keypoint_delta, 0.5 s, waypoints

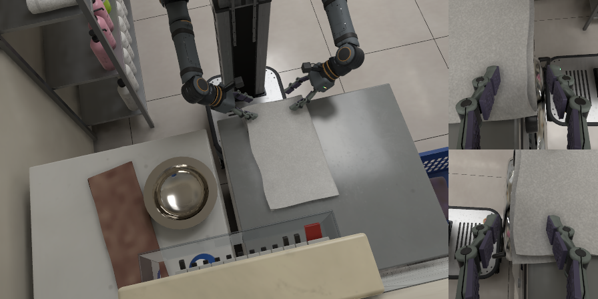R 17 1173 584, 70 70 8, 21 -9 -97, 56. L 159 1173 614, -68 70 -21, -21 9 97, 56. Camera 1196, -5 94 35, 100 6 0

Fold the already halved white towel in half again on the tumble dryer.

R494517527514506445510466463 L496515528510506443506466461
